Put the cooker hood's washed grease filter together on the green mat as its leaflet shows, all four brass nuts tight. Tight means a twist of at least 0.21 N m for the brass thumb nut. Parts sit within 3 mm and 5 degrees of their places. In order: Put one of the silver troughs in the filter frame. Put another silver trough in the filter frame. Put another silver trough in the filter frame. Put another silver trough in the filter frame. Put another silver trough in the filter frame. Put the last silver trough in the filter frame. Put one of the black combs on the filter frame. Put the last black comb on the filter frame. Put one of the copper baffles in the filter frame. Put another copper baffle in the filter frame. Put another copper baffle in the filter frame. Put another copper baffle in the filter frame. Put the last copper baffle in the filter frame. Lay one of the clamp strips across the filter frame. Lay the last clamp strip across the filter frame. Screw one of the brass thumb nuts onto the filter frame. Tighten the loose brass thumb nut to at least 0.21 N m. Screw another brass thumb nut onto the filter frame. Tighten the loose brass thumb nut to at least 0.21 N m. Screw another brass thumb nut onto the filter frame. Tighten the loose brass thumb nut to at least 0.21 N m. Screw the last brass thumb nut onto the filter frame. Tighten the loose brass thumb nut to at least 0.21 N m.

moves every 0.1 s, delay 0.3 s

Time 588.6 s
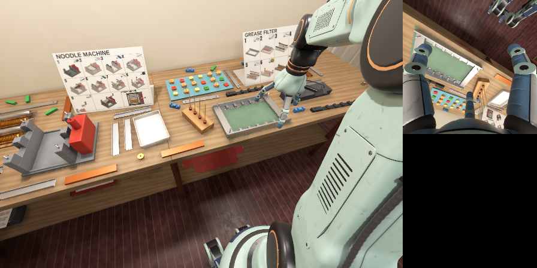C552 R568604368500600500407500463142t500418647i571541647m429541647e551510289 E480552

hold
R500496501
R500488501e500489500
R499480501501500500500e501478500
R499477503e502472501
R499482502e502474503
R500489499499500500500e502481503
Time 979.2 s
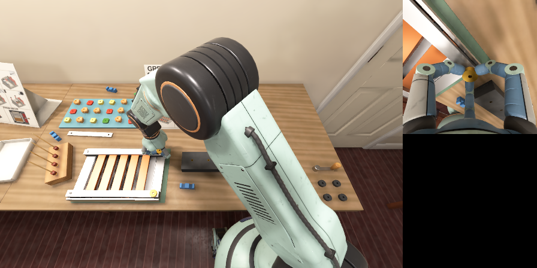C557 R455662334499600500597501525021t500481631i516509631m483509632e503537296 E500557

Ri491494494
R500500500500502500500
hold
hold
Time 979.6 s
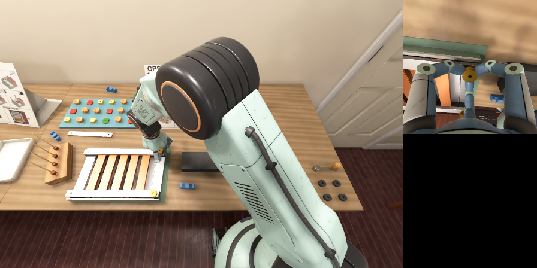C557 R455662334499600500591501460021t500481631i516509631m483509632e503537296 E500557

R500499500500496500500t500504498i493496496m507497497
R500499500500489500500t500501499i497499499m502499499
R500500500500472500500t500499500i501500500m499501500
R500500500500455500500t500497500i503501500m498502500
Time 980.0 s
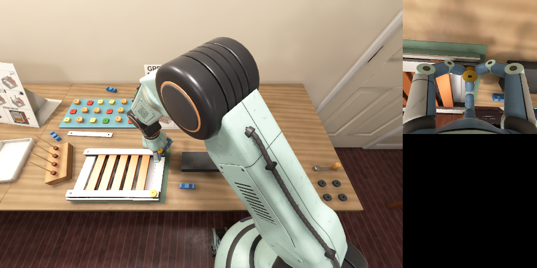C557 R455662334499600500591501458021t500481631i517509631m483509632e503537296 E500557

R500500500500447500500t500495500i504502500m496503500
R500500500500446500500t500494500i505503500m495504500
R500500500500445500500i504503500m496503500
R500500500500445500500t500498501i502501501
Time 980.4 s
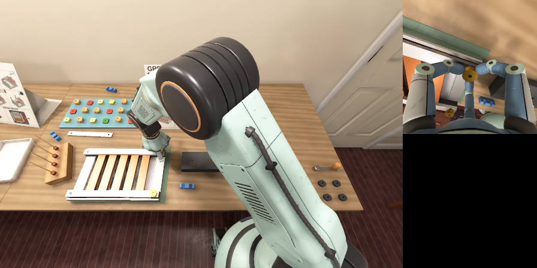C557 R455662334499600500600501497025t500479632i518510632m481510632e503537296 E500557

R500500500500446500500
R500500500500446501500
R500500500500446501500
R500500500500446500500
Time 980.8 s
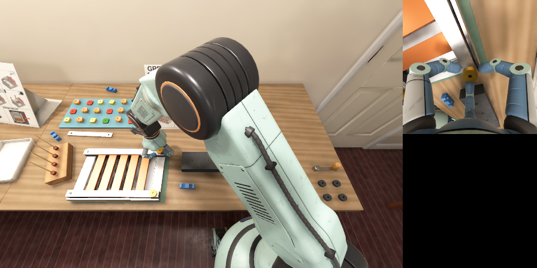C557 R455662334500600500571500571037t500474632i523513632m477513632e503537296 E500557

R500500500500445500500
R500500500500446500500
R500500500500446500500
R500500500500446500500
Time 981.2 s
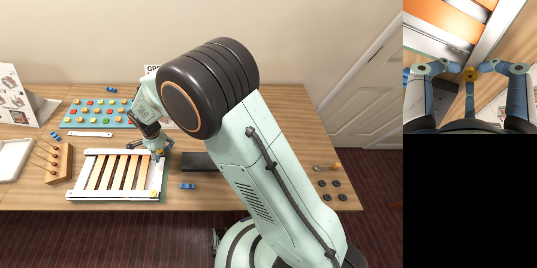C557 R455662334499600500507500600037t500474633i523513633m477513632e503537296 E500557

R500500500500445501500
R500500500500445501500
R500500500500445500500
R500500500501445500500
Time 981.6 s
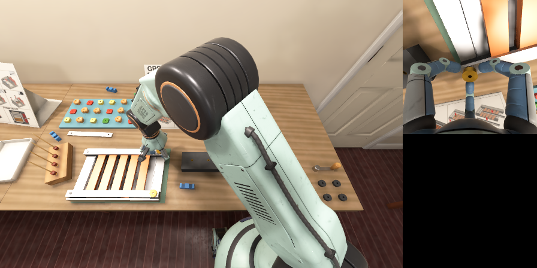C557 R455662334500600500432500574037t500474633i523513633m477513632e503537296 E500557

R500500500501446500500
R500500500500446500500
R500500500500447500500
R500500500500446500500
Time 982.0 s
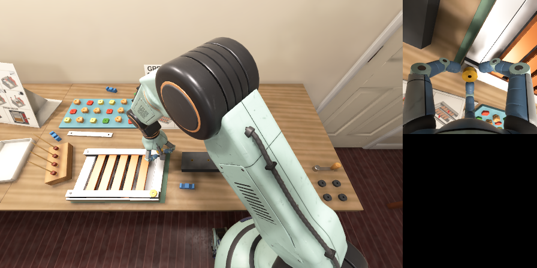C557 R455662334499600500400499500037t500474633i523513633m477513632e503537296 E500557

R500500500500446500500
R500500500500446500500
R500500500500446500500
R500500500500445501500
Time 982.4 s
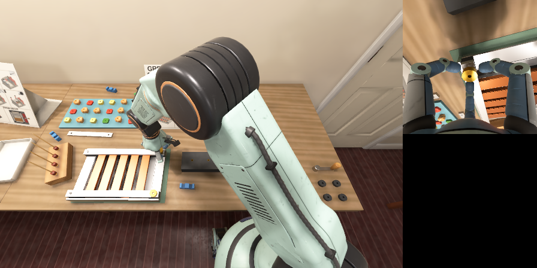C557 R455662334500600500439499421037t500474633i523513633m477513632e503537296 E500557

R500500500500446501500
R500500500501449500500
R500500500501469500500
R500500500500488500500
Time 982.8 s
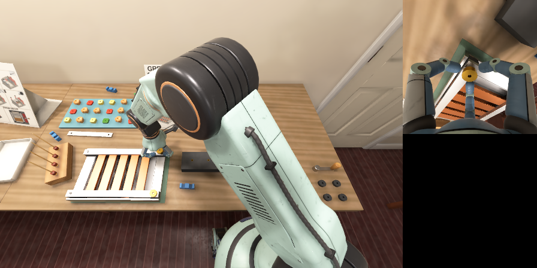C557 R455662334500600499506499400037t500474633i523513633m477513632e503537296 E500557

hold
hold
Rt500506500i495498500m504498501
R500499500500504500500
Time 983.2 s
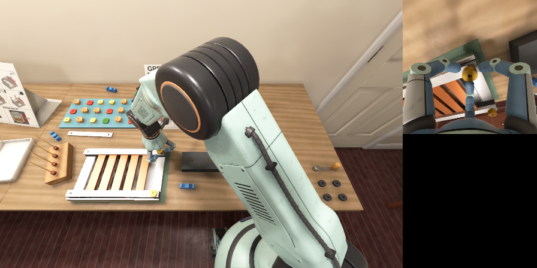C557 R455662334500600500561500421037t500474633i523513633m477513632e503537296 E500557

R500499500500523500500t500505500i495497500m504498500
R500500500500544500500t500503500i496497500m505497500
R500500500500553500500t500500499i498498498m503498498
R500500500500555500500t500508494i487493491m512493491
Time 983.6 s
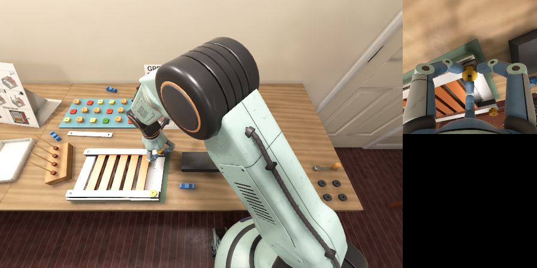C557 R455661334500600500555500416028t500479633i519511633m480512633e503537296 E500557

R499500500500555500500t500515489i478489481m520488482
R499500500500555500500t500517488i476488479m522486480
R500498500499556500500t500515490i478489482m520487483
R500498500499555500500t500514491i480490484m518487485
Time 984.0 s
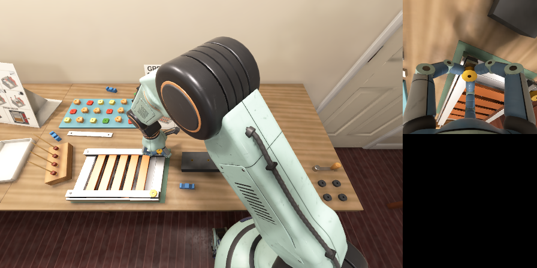C557 R455662334499600500481500402021t500481631i516508631m484510631e503537296 E500557

R500498501500555500500t500513491i481490485m516487486
R500498500500555500500t500512493i483491487m515488488
R500498500500555500500t500511493i484491488m514489489
R500498500499556500500t500510493i485492489m513489489
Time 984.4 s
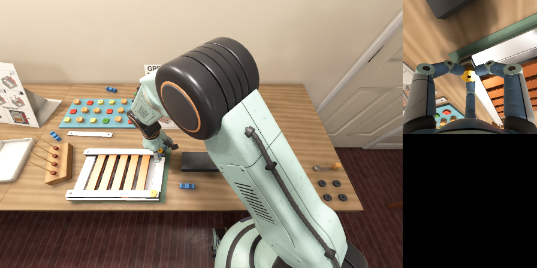C557 R455662334499600500414499449020t500481631i515508630m485510630e503537296 E500557

R501499500499556500500t500509494i486493490m512490490
R501499500500555500500i487493491m511490491
R501498500500555500500t500508495
R501499500500555500500i488493491
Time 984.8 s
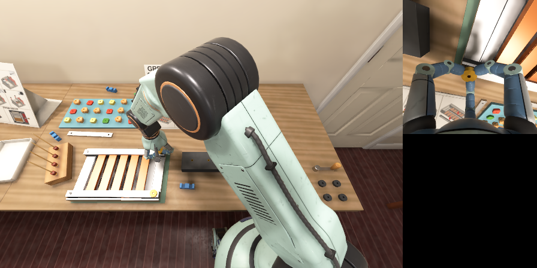C557 R455662334499600500404499529020t500481631i515508631m485510631e503537296 E500557

R501499499499554500500m511491492
R501499499499555500500i488494491m510491492
R501499499500555500500
R501499499500556500500i488494492
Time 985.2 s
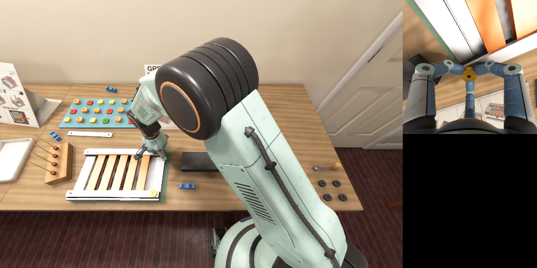C557 R455662335499600500447500585021t500481631i515508631m484510631e503537296 E500557

R501499498500556500500
R500499498500555500500
R500499498500556500500
R500498498500555500500
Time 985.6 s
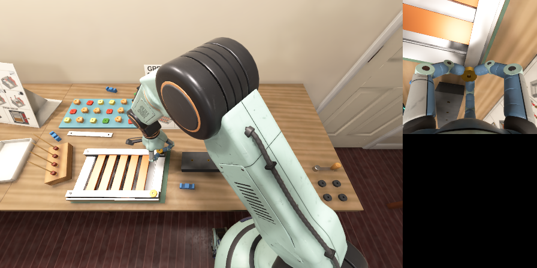C557 R455662335499600500536501593021t500481631i515509631m484510631e503537296 E500557

R500498498500555499500
R499499499500554499500
R499499499500554500500
R499498499500551500500
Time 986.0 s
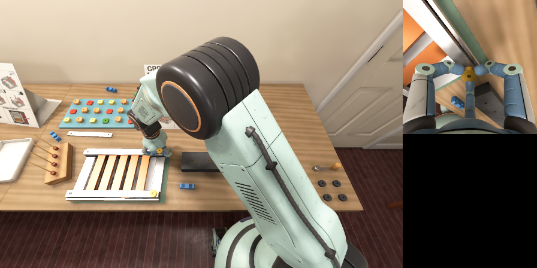C557 R455662335499600500589501545021t500481631i515509631m484510631e503537296 E500557

R499498499500532500500
R499499499500512500500
hold
hold
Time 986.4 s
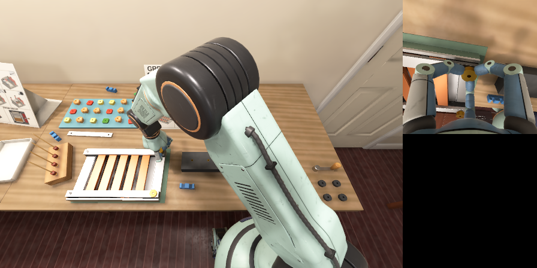C557 R455662334500600500592500462021t500481631i515509631m484510631e503537296 E500557

R498498499500495500500t500506497i491495494m507493494
R498498499500488500500t500502499i497498498m503497498
R499499499500472500500t500499500i501500500m499501500
R499499499501454500500t500497500i502501500m498502500
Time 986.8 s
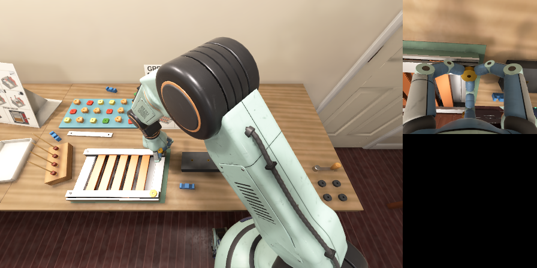C557 R455662334500600499591500458021t500481631i515509631m484509631e503537296 E500557

R499499499501446501500t500495500i504502500m496502500
R499500500500444501500t500493500i506502499m495503500
R500500500500446500500t500496501i506502500m496502501
R500500500500446500500i503502501
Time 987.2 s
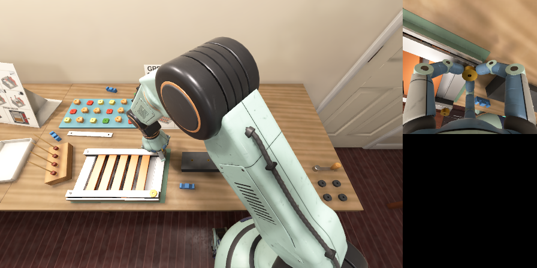C557 R455661334500600500600500506026t500478632i518511632m482511632e503537296 E500557

R500500500500446500500i501501501
R500500500500445500500
R500500500500445500500m499500500
R500500500500445500500
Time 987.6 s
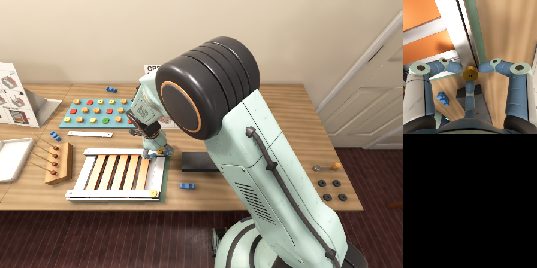C557 R455661334499600500564501577037t500473633i523513632m478513632e503537296 E500557

R500500500500445500500
R500500500500447500500
R500500500500445500500
R500500500500445500500
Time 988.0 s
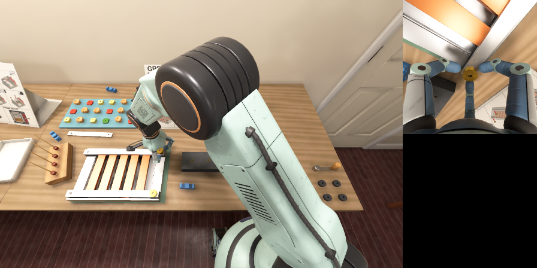C557 R455661334500600500496500600037t500473633i523514633m477513632e503537296 E500557

R500500500500447501500
R500500500500446501500
R500500500500446500500
R500500500500447500500
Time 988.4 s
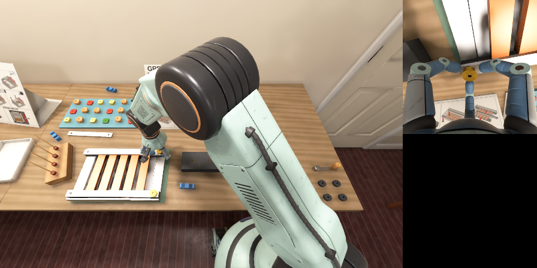C557 R455661334500600500425500566037t500473633i523514633m477513632e503537296 E500557

R500500500500447500500
R500500500501446500500
R500500500501445500500
R500500500500446500500
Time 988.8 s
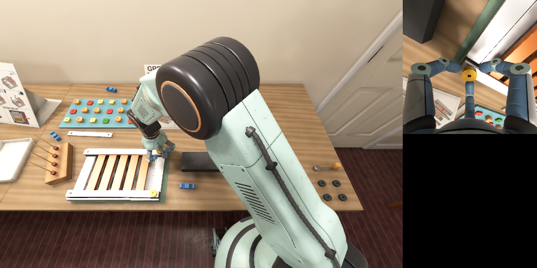C557 R455661334499600499402499481037t500473633i523514633m477513632e503537296 E500557

R500500500500446500500
R500500500500445500500
R500500500500446500500
R500500500500447500500
